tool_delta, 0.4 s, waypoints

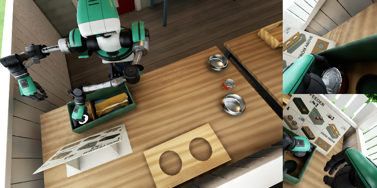R -623 664 332, 0 100 0, 30 -1 -95, 6, tips 15 36 124, 24 58 125, 6 57 125, -10 40 66, -22 39 60. L -479 881 241, 12 96 -25, 44 18 88, 59, tips 15 -7 124, 24 -81 125, 6 -80 125, -10 -42 56, -22 -42 51. Base. Camera 1733, -9 90 43, 100 10 0

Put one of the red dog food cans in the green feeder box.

R500502500500500500501t500500500i500500499m500500499r500500501l500500500 L505505503499500500485t501489499i499505500m500505499r500500500l501501500 B500500500
